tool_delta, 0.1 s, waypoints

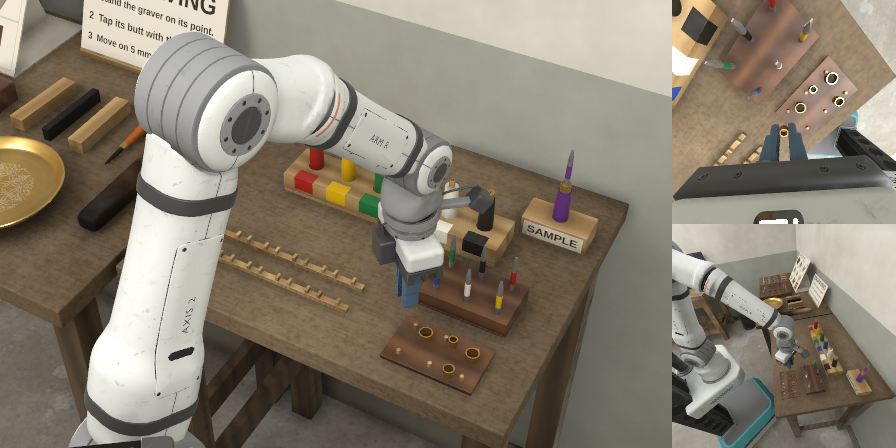R 85 969 921, 0 100 0, 30 0 -95, 11. Base. Camera 1039, 0 68 74, 100 1 0

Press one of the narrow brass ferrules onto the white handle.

R530464460500500480489 B499500500
